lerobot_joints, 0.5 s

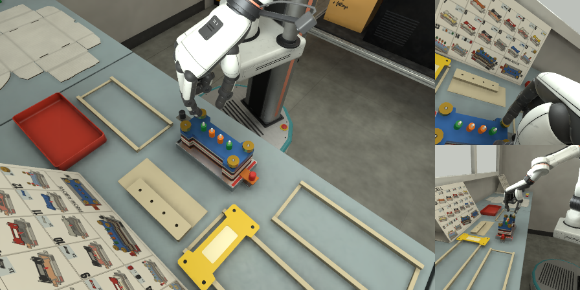R joints -59 5 107 -58 66 65, 433 412 148, 0 1 -100, 100 -7 0, 16, tips 21 40 176, 22 94 178, 9 60 101, -14 56 89, -30 56 79. Torso joints 428. Base. Camera 632 753 561, -32 -48 -82, -85 53 2
{"j1.pos": -59.0, "j2.pos": 4.8, "j3.pos": 107.3, "j4.pos": -58.0, "j5.pos": 65.8, "j6.pos": 64.9, "grip.pos": 12, "thumb_x.pos": 21.4, "thumb_y.pos": 39.7, "thumb_z.pos": 176.5, "index_x.pos": 21.8, "index_y.pos": 93.9, "index_z.pos": 178.2, "middle_x.pos": 9.0, "middle_y.pos": 60.4, "middle_z.pos": 101.1, "ring_x.pos": -13.9, "ring_y.pos": 56.2, "ring_z.pos": 88.7, "little_x.pos": -30.4, "little_y.pos": 55.9, "little_z.pos": 79.2, "t1.pos": 427.8, "forward.pos": 0.0, "left.pos": 0.0, "turn_left.pos": 0.0}

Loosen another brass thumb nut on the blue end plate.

{"j1.pos": -64.1, "j2.pos": 29.0, "j3.pos": 74.8, "j4.pos": -69.9, "j5.pos": 109.3, "j6.pos": 78.1, "grip.pos": 13, "thumb_x.pos": 21.4, "thumb_y.pos": 39.4, "thumb_z.pos": 176.4, "index_x.pos": 21.6, "index_y.pos": 92.8, "index_z.pos": 178.2, "middle_x.pos": 9.0, "middle_y.pos": 61.8, "middle_z.pos": 105.6, "ring_x.pos": -13.9, "ring_y.pos": 56.3, "ring_z.pos": 92.9, "little_x.pos": -29.7, "little_y.pos": 55.8, "little_z.pos": 83.8, "t1.pos": 427.8, "forward.pos": 0.1, "left.pos": -0.1, "turn_left.pos": 0.0}
